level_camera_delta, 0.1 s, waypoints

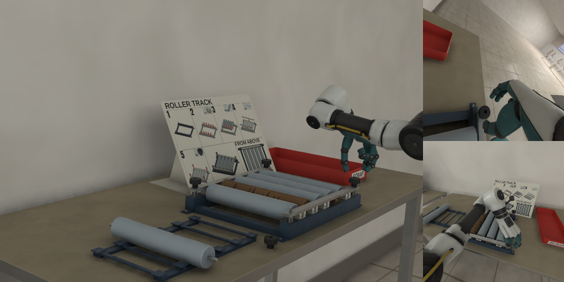R 438 409 1793, 0 100 0, 94 0 33, 50, tips 15 14 124, 24 79 125, 6 79 125, -10 40 66, -21 39 60. Base. Camera 532, 1 19 98, 100 -5 0

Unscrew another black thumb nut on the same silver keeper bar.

R496528499500503500501t500500500i500501500m500500500r500500500l500499500 B500500500
